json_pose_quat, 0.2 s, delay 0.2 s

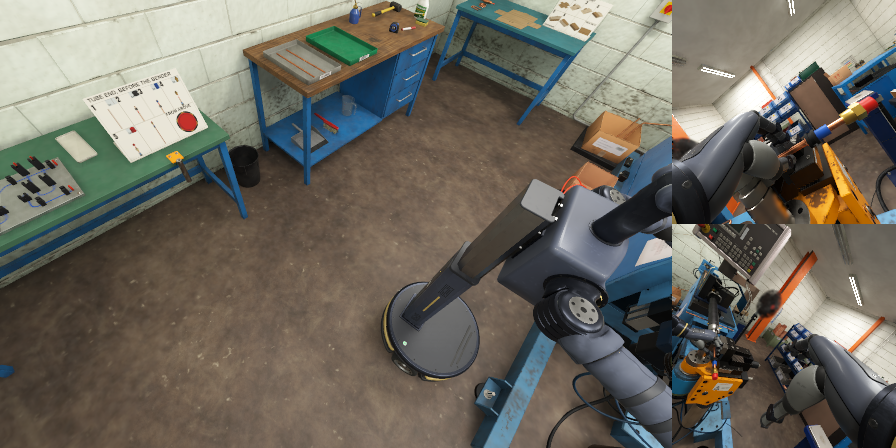R 710 -203 545, 33 47 -82, 47 67 58, 96, tips 15 -12 123, 21 106 124, 4 106 125, -13 107 122, -28 104 102. L 775 168 279, 70 -9 -71, -70 6 -71, 7, tips 17 -35 124, 24 -57 125, 7 -57 125, -10 -40 59, -21 -38 54. Base. Camera -288 -751 1050, -29 48 -83, 78 62 8
{"right": {"position": [0.710, -0.203, 0.545], "rotation": [0.089, 0.289, 0.908, 0.288], "gripper": 0.096, "thumb": [0.015, -0.012, 0.123], "index": [0.021, 0.106, 0.124], "middle": [0.004, 0.106, 0.125], "ring": [-0.013, 0.107, 0.122], "little": [-0.028, 0.104, 0.102]}, "left": {"position": [0.775, 0.168, 0.279], "rotation": [0.248, -0.620, 0.684, -0.293], "gripper": 0.007, "thumb": [0.017, -0.035, 0.124], "index": [0.024, -0.057, 0.125], "middle": [0.007, -0.057, 0.125], "ring": [-0.010, -0.040, 0.059], "little": [-0.021, -0.038, 0.054]}, "base": [0.000, 0.000, 0.000]}

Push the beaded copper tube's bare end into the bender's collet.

{"left": {"position": [0.775, 0.167, 0.279], "gripper": 0.034, "thumb": [0.016, -0.021, 0.124], "index": [0.024, -0.072, 0.125], "middle": [0.007, -0.072, 0.125], "ring": [-0.010, -0.040, 0.061], "little": [-0.021, -0.038, 0.057]}}
